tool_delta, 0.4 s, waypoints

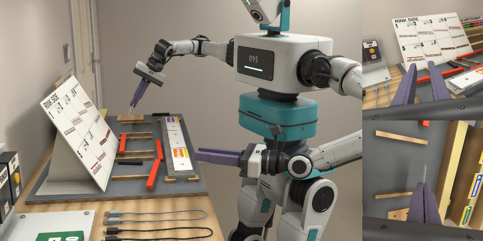R -202 410 1653, -50 86 -4, -86 -50 -7, 0. L 50 402 1045, -94 0 33, 33 0 94, 24. Base. Camera 531, 0 28 96, 100 1 0

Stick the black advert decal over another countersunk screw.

R610412461524500500501 L500500500500500500500 B500500500
